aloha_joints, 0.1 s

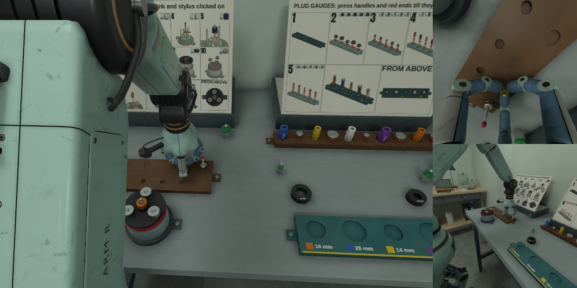R joints 0 32 102 0 39 -9, 490 -3 894, 0 0 -100, 99 16 0, 8, tips 0 -12 131, 10 6 131, -11 6 132. Torso joints 280. Base. Camera 27 -127 1467, 69 6 -72, 6 -100 -2
[0.005, 0.556, 1.775, -0.001, 0.678, -0.163, 0.06, 0.000, -0.012, 0.131, 0.010, 0.006, 0.131, -0.011, 0.006, 0.132, 0.280, 0.000, 0.000, 0.000]

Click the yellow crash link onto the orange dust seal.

[0.005, 0.556, 1.774, -0.001, 0.678, -0.163, 0.00, 0.000, 0.001, 0.121, -0.009, -0.006, 0.113, 0.010, -0.006, 0.113, 0.280, 0.000, 0.000, 0.000]
